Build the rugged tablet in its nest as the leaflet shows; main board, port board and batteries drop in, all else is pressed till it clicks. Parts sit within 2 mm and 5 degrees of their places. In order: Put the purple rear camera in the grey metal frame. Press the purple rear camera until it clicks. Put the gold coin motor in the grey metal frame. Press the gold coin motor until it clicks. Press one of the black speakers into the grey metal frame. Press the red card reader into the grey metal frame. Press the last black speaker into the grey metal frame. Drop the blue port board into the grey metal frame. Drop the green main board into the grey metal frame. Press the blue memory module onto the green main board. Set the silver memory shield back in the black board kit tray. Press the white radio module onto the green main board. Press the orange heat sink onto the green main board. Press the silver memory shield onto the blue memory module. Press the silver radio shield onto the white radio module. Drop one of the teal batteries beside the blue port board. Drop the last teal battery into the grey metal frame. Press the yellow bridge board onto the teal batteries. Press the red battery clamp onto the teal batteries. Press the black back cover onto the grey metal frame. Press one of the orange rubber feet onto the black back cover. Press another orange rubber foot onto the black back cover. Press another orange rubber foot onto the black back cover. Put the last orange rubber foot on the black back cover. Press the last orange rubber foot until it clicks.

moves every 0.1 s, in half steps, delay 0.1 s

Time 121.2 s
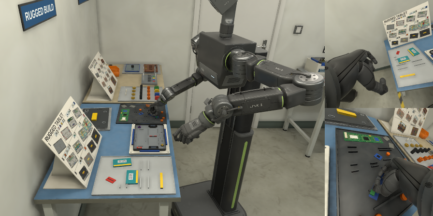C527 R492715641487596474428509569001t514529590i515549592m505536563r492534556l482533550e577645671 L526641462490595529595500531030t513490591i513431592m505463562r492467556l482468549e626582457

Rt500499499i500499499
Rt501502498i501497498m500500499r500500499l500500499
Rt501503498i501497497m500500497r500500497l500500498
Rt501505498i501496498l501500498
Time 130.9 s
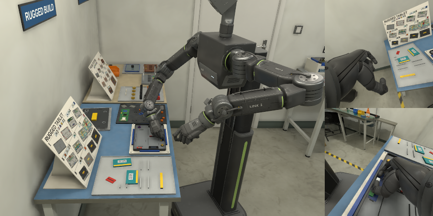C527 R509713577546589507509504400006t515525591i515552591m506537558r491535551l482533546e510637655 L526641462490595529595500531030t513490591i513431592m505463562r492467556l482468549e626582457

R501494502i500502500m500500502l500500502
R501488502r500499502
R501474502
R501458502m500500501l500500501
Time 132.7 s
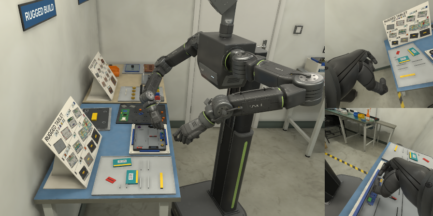C527 R509698576546589508510504401006t515526591i515553591m506537562r491533556l482533550e506631660 L528641461490595529595500532030t513490591i513431592m505463562r492467556l482468549e629582460

B490478551
B488473562
B487470570
B486468575
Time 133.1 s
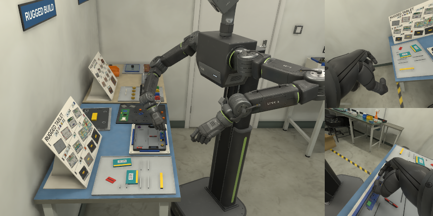C527 R512698574544589515525504403006t515526591i515553591m506537562r491533556l482533550e495631656 L548641464485595527589500546030t513490591i513431592m505463562r492467556l482468549e650582479

B486467577
B486468575
B487471570
B488474561
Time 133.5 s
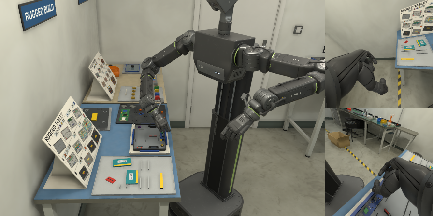C527 R516698572540589524545504411006t515526591i515553591m506537562r491533556l482533550e482631648 L575641471480595524577500564030t513490591i513431592m505463562r492467556l482468549e671582508

B490479549
B493485536
B496492521
hold
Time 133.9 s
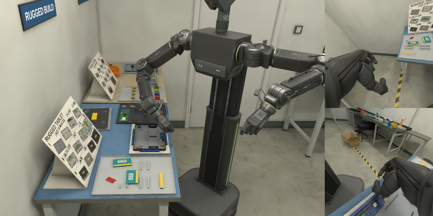C527 R519698571536589529557504418006t515526591i515553591m506537562r491533556l482533550e477631643 L590640479477595521567500574030t513490591i513431592m505463562r492467556l482468549e680582524

hold
hold
hold
hold
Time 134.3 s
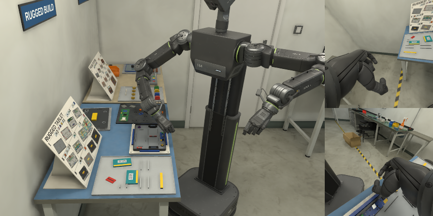C527 R519698570536589529557504418006t515526591i515553591m506537562r491533556l482533550e477631643 L591641479477595521567500574030t513490591i513431592m505463562r492467556l482468549e680582525

hold
hold
hold
R495500507500494500500t500497500i500503500
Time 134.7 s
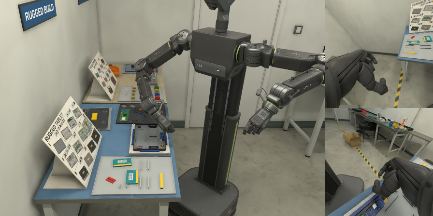C527 R519698570536589529557504418006t515526591i515553591m506537562r491533556l482533550e477631643 L591641479477595521567500574030t513490591i513431592m505463562r492467556l482468549e680582525

R490500513500488500500t499492501i499508500
R481502524498476501500t499492501
R472502534498466501500t499494500
R459506548497452500500t500498499
